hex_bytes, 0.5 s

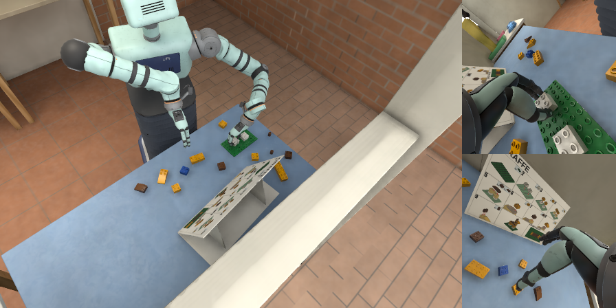R -130 910 685, 0 100 0, 36 0 -93, 81, tips 13 -10 103, 18 89 104, 3 89 105. L 80 1116 817, 0 100 0, 73 0 68, 26, tips 13 -18 105, 18 -57 105, 4 -57 106. Camera 1156, 5 83 55, 100 -6 0

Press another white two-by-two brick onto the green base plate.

7FF8008008008008000008008008008008008008008008007FE7FE825800800800DB980D80D80280C8047F67FE80D7F6
